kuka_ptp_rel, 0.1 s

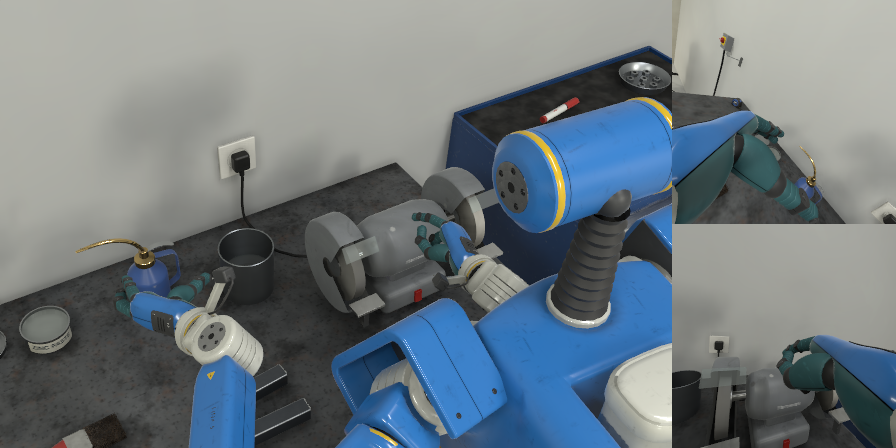R joints 18 10 -58 145 -47 -104 80, 416 6 1109, 64 35 -69, 74 -53 42, 0, tips 33 78 94, 29 110 122, 5 41 64. L joints -60 70 58 145 31 -45 144, 427 445 1211, 86 -36 -36, -37 -93 6, 96, tips 15 12 123, 21 -106 124, 4 -106 125. Torso joints 680. Base. Camera -448 607 2102, 66 -34 -67, -43 -90 2

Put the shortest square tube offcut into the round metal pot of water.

R: PTP_REL {A1 0.18, A2 -0.36, A3 -0.54, A4 -0.10, A5 -0.58, A6 -0.36, A7 -0.13}
L: PTP_REL {A1 -0.39, A2 -0.61, A3 0.29, A4 -0.08, A5 0.28, A6 0.65, A7 -0.45}
SET_base({forward -0.3, left -0.4, turn_left 0.00})
